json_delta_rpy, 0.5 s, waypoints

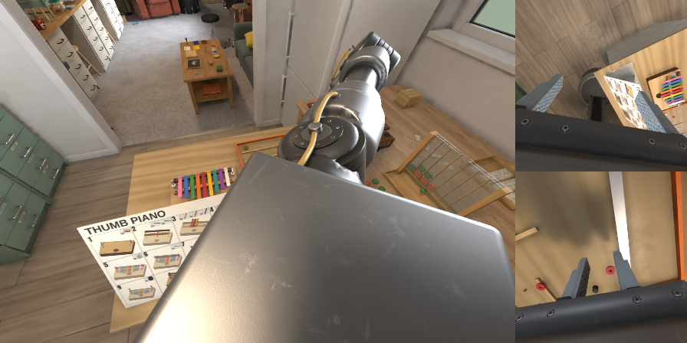R 119 -465 850, 0 -1 -100, -52 85 -1, 37. L 624 108 1280, 0 0 -100, 0 -100 0, 110. Head -66 52. Camera 81 -69 1503, 25 -56 -79, -91 -41 0

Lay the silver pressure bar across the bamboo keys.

{"right": {"position": {"x": -32.2, "y": 26.3, "z": -6.8}, "rotation": {"roll": 0.1, "pitch": 0.0, "yaw": -0.9}, "grip": 0.36}, "left": {"position": {"x": 0.4, "y": 0.0, "z": -0.5}}, "head": {"pan": 0.1, "tilt": 0.0}}
